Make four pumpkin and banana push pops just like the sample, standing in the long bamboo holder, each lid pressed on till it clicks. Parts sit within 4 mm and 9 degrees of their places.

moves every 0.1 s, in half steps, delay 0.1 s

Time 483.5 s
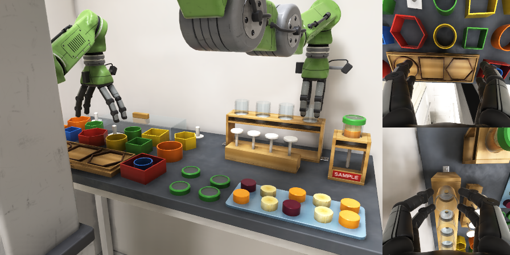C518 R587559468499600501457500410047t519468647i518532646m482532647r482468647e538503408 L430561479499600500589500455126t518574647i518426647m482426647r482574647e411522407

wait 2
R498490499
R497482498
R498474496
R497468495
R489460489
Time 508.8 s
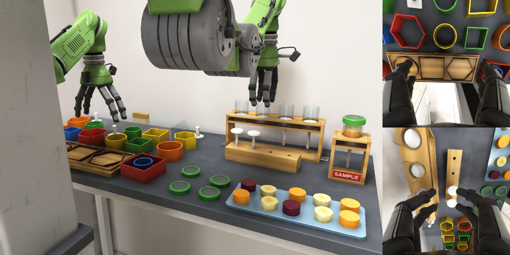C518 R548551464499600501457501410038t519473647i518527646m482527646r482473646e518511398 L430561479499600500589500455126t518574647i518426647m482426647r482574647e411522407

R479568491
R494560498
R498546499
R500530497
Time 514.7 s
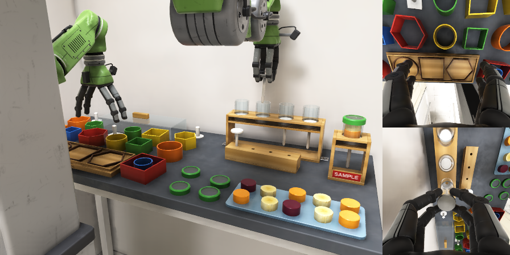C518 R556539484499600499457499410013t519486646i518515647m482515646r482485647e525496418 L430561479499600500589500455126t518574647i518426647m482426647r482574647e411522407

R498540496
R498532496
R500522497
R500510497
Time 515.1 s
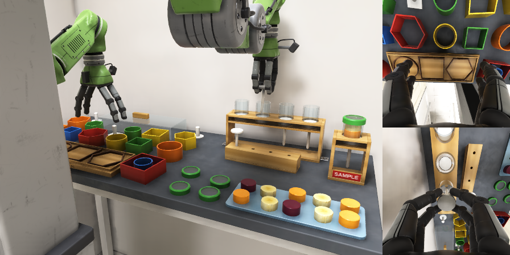C518 R555547484499600500457500410013t519486646i518515647m482515646r482485647e524502416 L430561479500600500589500455126t518574647i518426647m482426647r482574647e411522407

hold
hold
hold
hold
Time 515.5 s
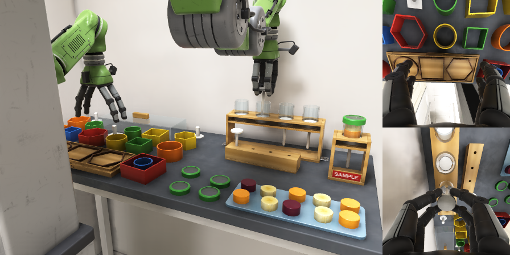C518 R555547484499600500457500410013t519486646i518515647m482515646r482485647e524503416 L430561479500600500589500455126t518574647i518426647m482426647r482574647e411522407

hold
R500502500
R501504498
R501506498
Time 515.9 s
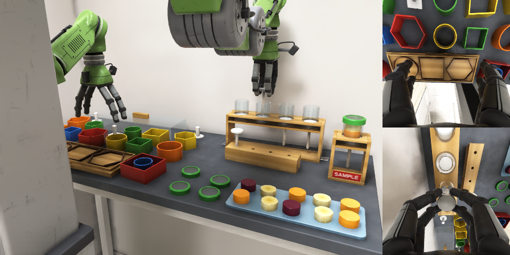C518 R556548484499600500457500410013t519486646i518515647m482515646r482485647e524503416 L430561479499600500589500455126t518574647i518426647m482426647r482574647e411522407

R502508497
R501510496
R500510497
R498510496
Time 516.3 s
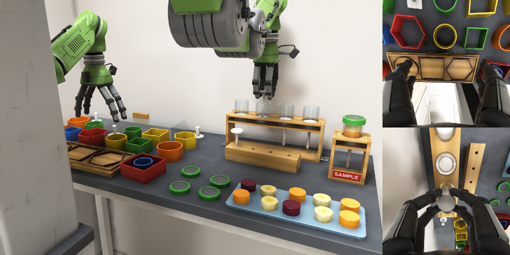C518 R556550484499600500456500410013t519486646i518515647m482515646r482485647e525504416 L430561479500600500589500455126t518574647i518426647m482426647r482574647e411522407

R495508496
R494508498
R496504499
hold
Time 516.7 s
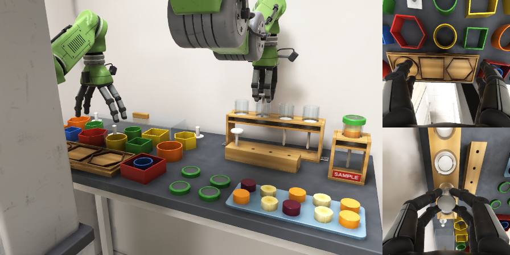C518 R555552484499600500457500410013t519486646i518515647m482515646r482485647e524505415 L430561479499600500589500455126t518574647i518426647m482426647r482574647e411522407

hold
R501500496
Rt500498500i500502500m500502500r500498500
hold
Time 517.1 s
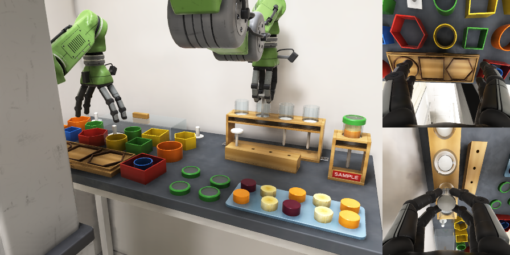C518 R555553484499600500457500410013t519486646i518515647m482515646r482485647e524505415 L430561479500600500589500455126t518574647i518426647m482426647r482574647e411522407

Rt500497500i500503500m500502500r500498500
Rt500497500i500503500m500503500r500497500
Rm500502500
hold
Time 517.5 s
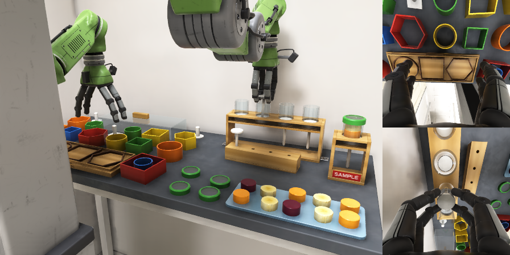C518 R555553484499600500457500410020t519482647i518518647m482518646r482482647e524505415 L430561479499600500589500455126t518574647i518426647m482426647r482574647e411522407

Rt500498500i500503500m500502500r500498500
Ri500502500m500502500r500498500
Rt500498500i500503500m500503500r500498500
Rt500496500i500504500m500504500r500496500
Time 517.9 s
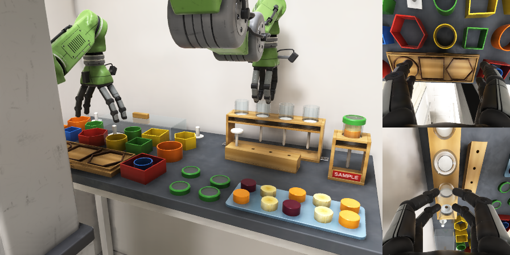C518 R555553484499600500457500410024t519480647i518520647m482520646r482480647e524505415 L430561479499600500589500455126t518574647i518426647m482426647r482574647e411522407

Rm500504500
hold
Rt500498500i500502500m500502500r500498500
Rt500496500i500504500m500504500r500496500
hold
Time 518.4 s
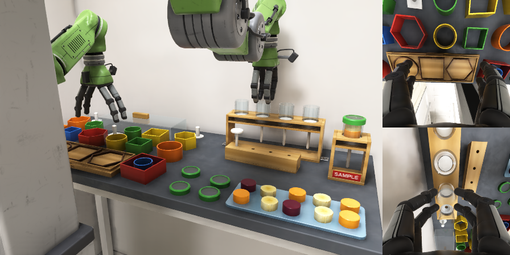C518 R555553484499600500457500410032t519476647i518524647m482524647r482477647e524505415 L430561479499600500589500455126t518574647i518426647m482426647r482574647e411522407

hold
hold
hold
R500490497
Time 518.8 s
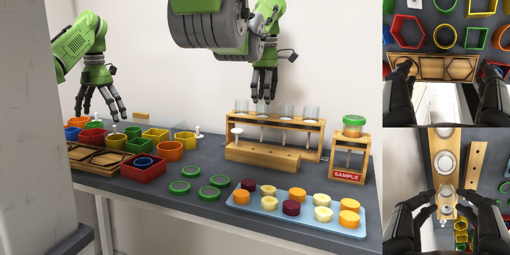C518 R555553484499600500457500410039t519473647i518527647m482527647r482473647e524505415 L430561479499600500589500455126t518574647i518426647m482426647r482574647e411522407

R498482496
R486476486
R469476475
R447486464
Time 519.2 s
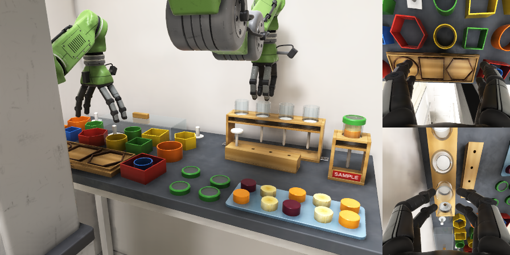C518 R553549482499600501456500410039t519473647i518527647m482527647r482473647e523505414 L430561479499600500589500455126t518574647i518426647m482426647r482574647e411522407

R430498453
R422510447
R426522449
R447548464e469518458 Le500502503
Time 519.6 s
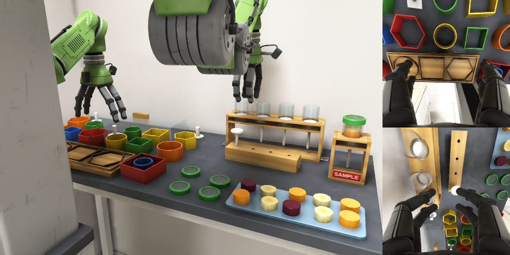C518 R539550472500600501456501410039t519473647i518527647m482527647r482473647e515511404 L430561479500600500589500455126t518574647i518426647m482426647r482574647e411522407

R471570482
R486570492
R495558496
R500538497
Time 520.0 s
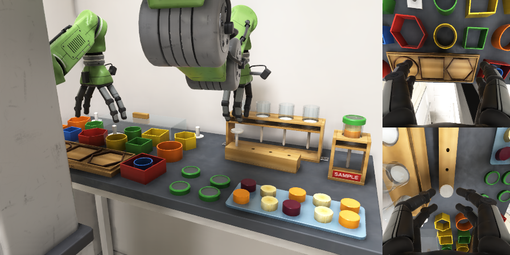C518 R533563468499600500457500410039t519473647i518527647m482527647r482473647e510517397 L430561479499600500589500455126t518574647i518426647m482426647r482574647e411523408

R498522496
R498510496
R498502496
hold
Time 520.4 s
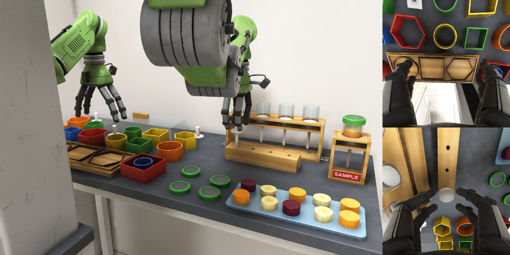C518 R533568468499600500457500410039t519473647i518527647m482527647r482473647e510520396 L430561479500600500589500455126t518574647i518426647m482426647r482574647e411523407

hold
hold
hold
hold
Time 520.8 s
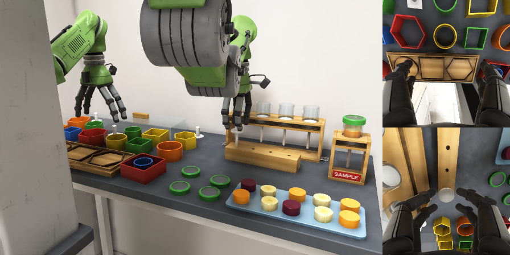C518 R533568468499600500457500410039t519473647i518527647m482527647r482473647e510520396 L430561479499600500589500455126t518574647i518426647m482426647r482574647e411523407

R500500497
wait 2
R501498498
hold
R500500497
R500506497
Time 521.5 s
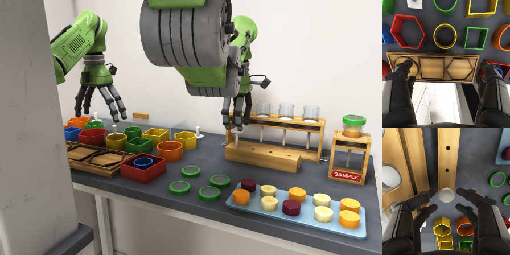C518 R533568468499600500457500410039t519473647i518527647m482527647r482473647e510520396 L430561479500600500589500455126t518574647i518426647m482426647r482574647e411523407

R500512497
R500520497
R500524497
R500526497
